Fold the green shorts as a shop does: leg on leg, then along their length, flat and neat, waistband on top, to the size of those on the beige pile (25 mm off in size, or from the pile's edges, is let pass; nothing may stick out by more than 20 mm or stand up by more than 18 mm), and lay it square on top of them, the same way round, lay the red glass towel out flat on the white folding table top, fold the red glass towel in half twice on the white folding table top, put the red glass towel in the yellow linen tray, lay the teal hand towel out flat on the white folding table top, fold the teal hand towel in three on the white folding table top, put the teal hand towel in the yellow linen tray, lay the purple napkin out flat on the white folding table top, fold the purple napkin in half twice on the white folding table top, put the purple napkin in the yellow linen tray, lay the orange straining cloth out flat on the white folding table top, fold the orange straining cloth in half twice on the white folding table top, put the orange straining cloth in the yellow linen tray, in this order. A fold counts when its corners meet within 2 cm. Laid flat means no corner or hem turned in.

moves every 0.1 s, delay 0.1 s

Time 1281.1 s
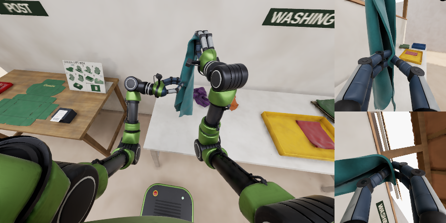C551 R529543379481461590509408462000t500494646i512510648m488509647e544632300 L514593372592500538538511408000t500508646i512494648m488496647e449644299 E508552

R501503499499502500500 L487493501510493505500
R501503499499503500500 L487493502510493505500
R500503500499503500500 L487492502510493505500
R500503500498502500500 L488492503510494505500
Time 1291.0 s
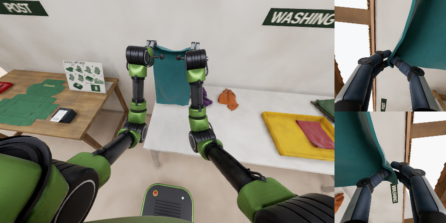C551 R535569419517491598499400491000t500494646i512510648m488509647e537623307 L478569427518492598502600508000t500507646i512494648m488496647e458626320 E508552

R506502526497501500500 L502502525498500501500
R506502526 L503502525497500500500
R505503525498501501500 L503503526
R504503525498501501500 L503503526497500500500
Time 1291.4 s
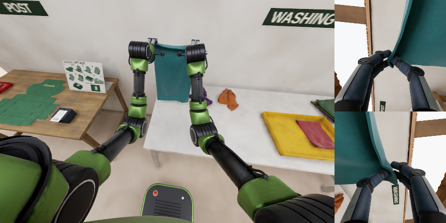C551 R537570429518494598499400494000t500494646i512510648m488509647e538617311 L479570436518495598501600505000t500507646i512494648m488496647e458622324 E508552

R504502526497501501500 L503503526497500501500
R504503526496500500500 L503503525497501501500
R504503525496500500500 L503504525497500501500
R504505525496500501500 L504505525497500501500
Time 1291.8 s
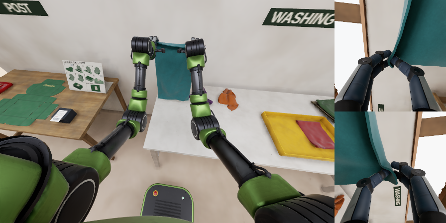C551 R538572438519498598500400498000t500494646i512510648m488509647e539610316 L480572446519498598500600502000t500507646i512494648m488496647e458616328 E508552

R504506524496500501500 L504506525496500501500
R504507524496500501500 L504507525496500501500
R504507524497500501500 L504508525496500501500
R504508524497500501500 L504509524496500501500
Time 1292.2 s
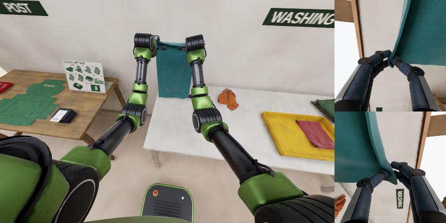C551 R539575448519503598501400503000t500494646i512510648m488509647e540603320 L481575456519503598499600497000t500507646i512494648m488496647e459609332 E508552

R505510524496500501500 L504509523496500501500
R504510524496499500500 L504510523496500500500
R504509523496499500500 L504510523497500500500
R503508519 L503508519497500500500
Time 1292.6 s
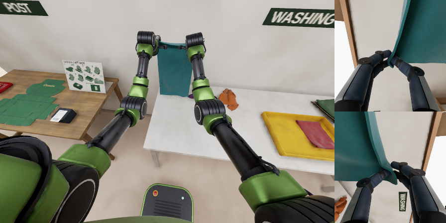C551 R540578457519507598501400507000t500494646i512510648m488509647e541593324 L482579465519508598499600492000t500507646i512494648m488496647e459601336 E508552

R503506513498500501500 L502505514498500501500
R502503506 L502502507
L501501502
hold
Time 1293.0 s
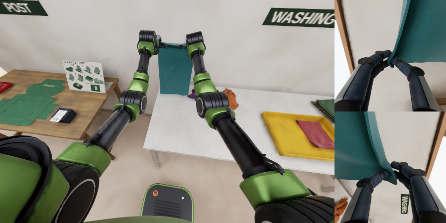C551 R541581462519510598502400509000t500494646i512510648m488509647e542585326 L483581470519510598498599490000t500507646i512494648m488496647e459594339 E508552

hold
hold
hold
hold
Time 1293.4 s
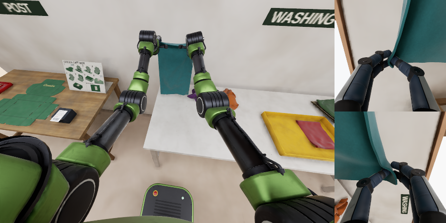C551 R541581462519510598502400509000t500494646i512510648m488509647e542585327 L483581470519510598498599490000t500507646i512494648m488496647e460594339 E508552

L500498497
hold
hold
hold
